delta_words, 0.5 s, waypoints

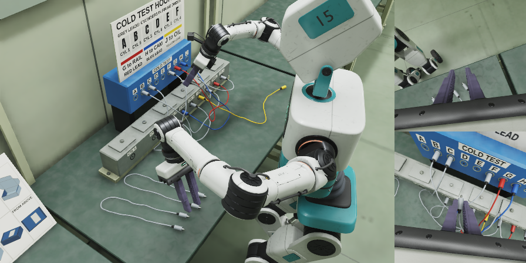R -26 857 1224, -44 89 15, 32 0 95, 14. L -3 903 657, 26 93 -27, -72 0 -69, 27. Base. Camera 1103, 1 68 73, 100 -1 0

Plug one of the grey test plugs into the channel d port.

R left 84 down 20 away 10 cw 15 close 14 L right 0 B500500500
